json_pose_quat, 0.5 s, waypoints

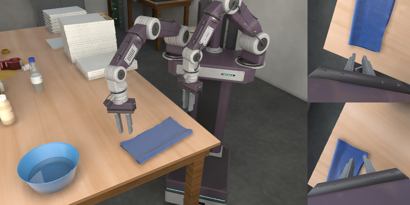R 539 -303 849, 4 12 -99, 5 -99 -12, 32. L 312 -74 869, 0 -1 -100, -55 -84 1, 24. Camera 1391 63 1546, -82 -23 -52, -27 96 0
{"right": {"position": [0.539, -0.303, 0.849], "rotation": [0.059, -0.998, -0.022, -0.019], "gripper": 0.032}, "left": {"position": [0.312, -0.074, 0.869], "rotation": [0.003, 0.958, -0.286, 0.000], "gripper": 0.024}}

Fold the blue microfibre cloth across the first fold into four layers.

{"right": {"position": [0.551, -0.277, 0.833], "rotation": [0.024, -0.953, -0.302, -0.006]}, "left": {"position": [0.344, 0.040, 0.888], "rotation": [-0.001, 0.958, -0.286, -0.001]}}
